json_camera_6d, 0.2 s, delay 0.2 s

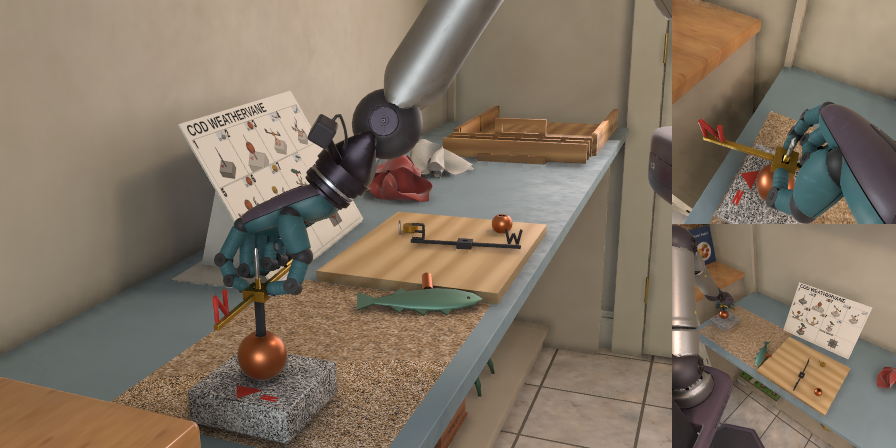R -86 81 874, -15 98 -12, -92 -10 39, 12, tips 17 28 106, 18 65 108, 6 45 62, -10 43 56, -22 42 51. Base. Camera 1257, -3 -96 -28
{"arm": {"position": [-0.086, 0.081, 0.874], "rotation": [-0.367, -0.172, -0.914, -0.917, -0.097, 0.387], "gripper": 0.012, "thumb": [0.017, 0.028, 0.106], "index": [0.018, 0.065, 0.108], "middle": [0.006, 0.045, 0.062], "ring": [-0.010, 0.043, 0.056], "little": [-0.022, 0.042, 0.051]}, "base": [0.000, 0.000, 0.000]}

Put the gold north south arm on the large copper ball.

{"arm": {"position": [-0.084, 0.111, 0.884], "rotation": [-0.367, -0.172, -0.914, -0.917, -0.096, 0.387], "gripper": 0.000, "thumb": [0.018, 0.038, 0.102], "index": [0.019, 0.055, 0.103], "middle": [0.006, 0.045, 0.063], "ring": [-0.010, 0.044, 0.055], "little": [-0.021, 0.042, 0.051]}, "base": [0.000, 0.000, 0.000]}
